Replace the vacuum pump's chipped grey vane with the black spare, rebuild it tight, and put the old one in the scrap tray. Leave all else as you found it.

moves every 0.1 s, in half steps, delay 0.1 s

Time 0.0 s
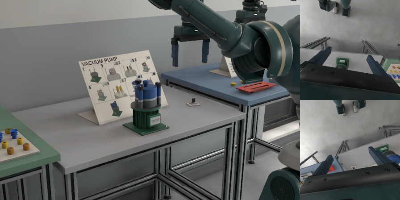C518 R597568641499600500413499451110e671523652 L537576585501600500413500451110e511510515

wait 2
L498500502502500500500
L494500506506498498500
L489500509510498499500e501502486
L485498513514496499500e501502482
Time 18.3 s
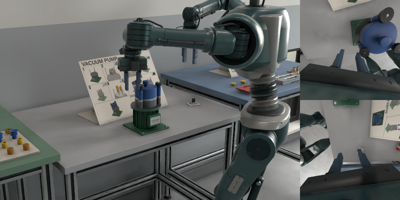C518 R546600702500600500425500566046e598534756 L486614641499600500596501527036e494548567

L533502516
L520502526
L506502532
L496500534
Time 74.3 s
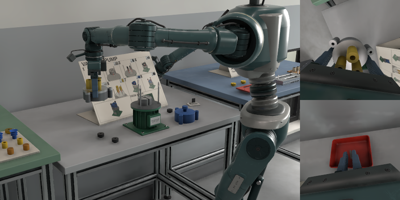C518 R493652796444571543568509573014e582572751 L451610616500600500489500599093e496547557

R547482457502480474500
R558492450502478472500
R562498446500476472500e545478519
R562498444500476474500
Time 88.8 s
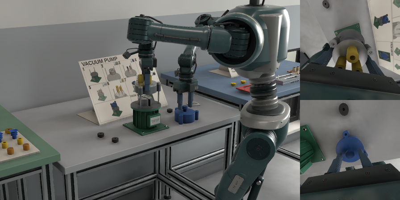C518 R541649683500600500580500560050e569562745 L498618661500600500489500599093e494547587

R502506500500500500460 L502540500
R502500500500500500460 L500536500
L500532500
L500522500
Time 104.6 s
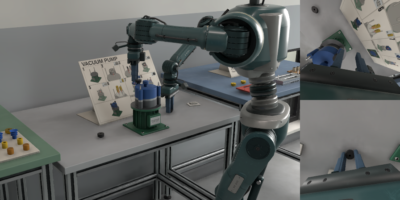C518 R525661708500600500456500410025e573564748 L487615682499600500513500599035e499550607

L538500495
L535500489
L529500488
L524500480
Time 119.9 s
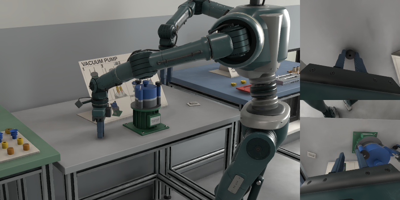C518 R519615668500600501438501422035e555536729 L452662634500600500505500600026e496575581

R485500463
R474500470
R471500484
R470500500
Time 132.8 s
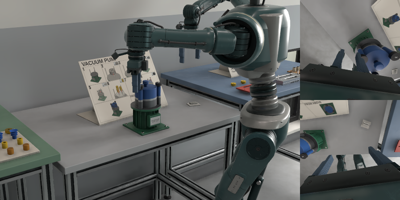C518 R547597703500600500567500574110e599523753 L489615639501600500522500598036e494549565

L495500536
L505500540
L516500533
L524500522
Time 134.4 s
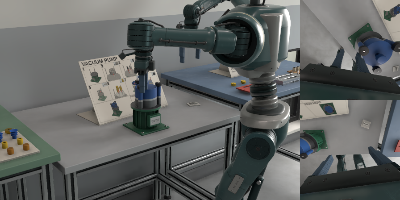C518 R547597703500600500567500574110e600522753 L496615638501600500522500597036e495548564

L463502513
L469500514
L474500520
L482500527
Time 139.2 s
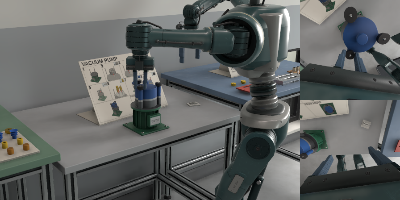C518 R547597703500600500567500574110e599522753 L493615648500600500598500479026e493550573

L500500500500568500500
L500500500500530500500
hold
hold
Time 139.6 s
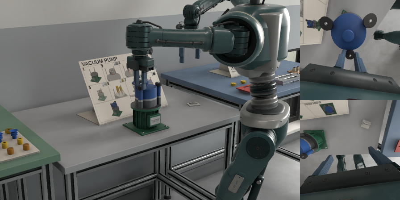C518 R547597703500600500567500574110e599522753 L493615648500600500576500435026e493550573

L500500500500550500500
L500500500500588500500
L500500500500570500500
hold
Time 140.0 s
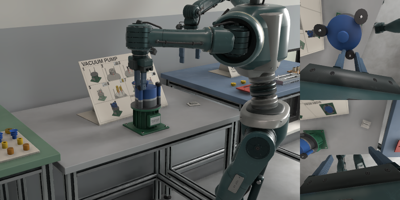C518 R547597703500600500567500574110e599522753 L493615649500600500553500415028e493550573

hold
hold
L500500500500548502500
L500500500498586502500
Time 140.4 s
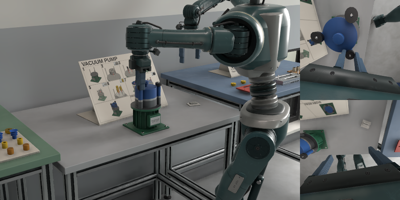C518 R547597703500600500567500574110e599522753 L493615649501600501542500409026e493551573

L500500500498566500500
L500500500500528500500
hold
hold
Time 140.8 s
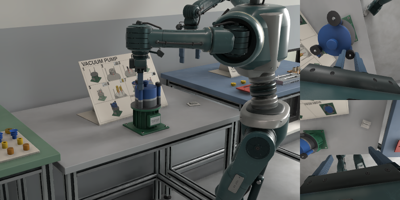C518 R547597703500600500567500574110e599522753 L493615648500600500504500400026e493551574

L500500500500552498500
L500500500500590498520
L500502500500570500500
hold
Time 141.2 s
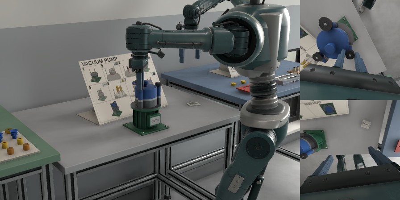C518 R547597703500600500567500574110e599522753 L493615649500600500472500404034e493551573

L500500500500506500500
L500496500
L500478500
L498458498500498500500e502470498
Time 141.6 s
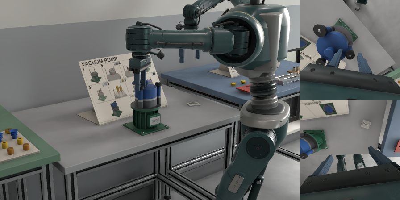C518 R547597703500600500567500574110e599522753 L493615649500600500460500408046e493551573

L487454491500486500500e503470490
L473460480500472500500
L458472469500466500500
L449484460500466500500
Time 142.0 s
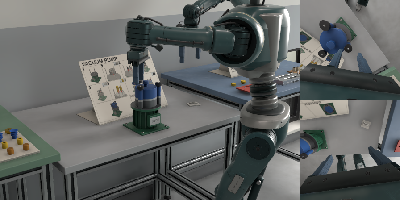C518 R547597703500600500567500574110e599522753 L490607646500600500470500405046e494546571

L445490458500466500500
L443490456500466500500
L443490456498466500500
L445490458500466500540
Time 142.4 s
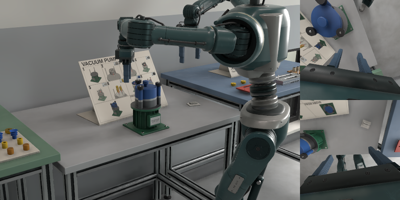C518 R547597703500600500567500574110e599522753 L479604638500600501495501400046e495546564

L445490458500466500540
L443488456500466500540
L443488458500466500540
L445488458500464502540
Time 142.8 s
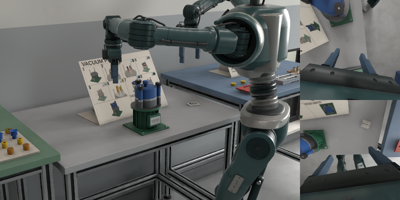C518 R547597703500600500567500574110e599522753 L467601628501600500520500402066e496546559

L445490458498466502534
L447490458498468500500
L456492467500474500500
L468492478500480502500
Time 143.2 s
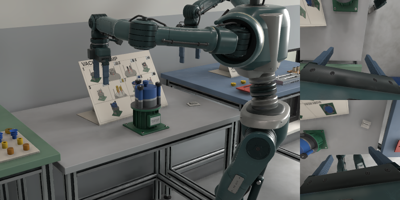C518 R547597703500600500567500574110e599522753 L455599619501600500544500410102e497545557

L483496487500488502500
hold
L500500500500500500500
hold
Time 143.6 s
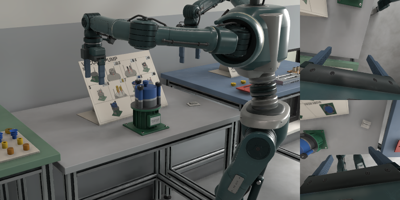C518 R547597703500600500567500574110e599522753 L450598616500600500553500415109e497545556

hold
hold
hold
hold
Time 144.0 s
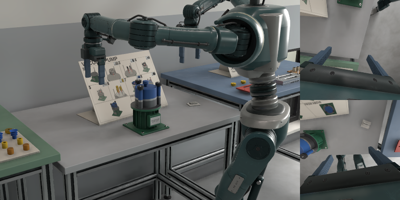C518 R547597703500600500567500574110e599522753 L450598616500600500553500415109e497545556

hold
hold
hold
hold
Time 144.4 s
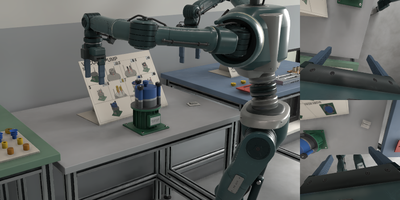C518 R547597703500600500567500574110e599522753 L450598616500600500553500415109e497545556

done
